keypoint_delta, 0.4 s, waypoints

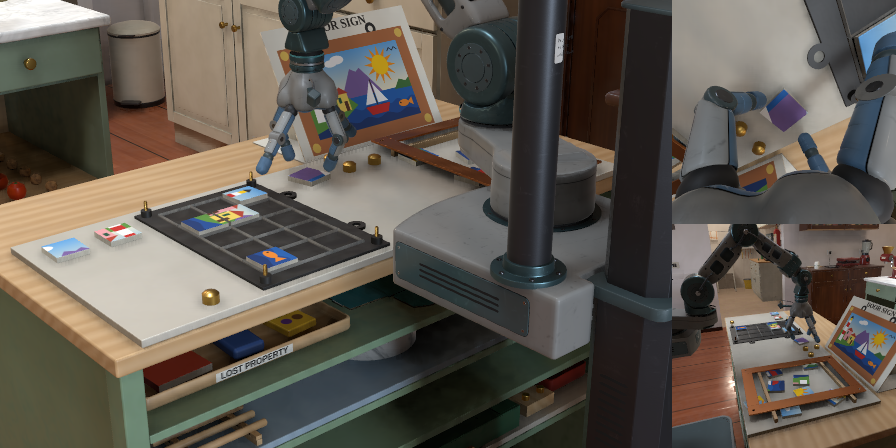R -58 639 1850, -1 100 0, -80 -1 61, 68, tips 0 -44 158, 124 0 138, 0 43 157, -124 0 138. Base. Camera 1493, -1 38 92, 100 2 0

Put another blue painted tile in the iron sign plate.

R501526503489501508511501492t500506500i499500501m500494500r500500500 B500500500
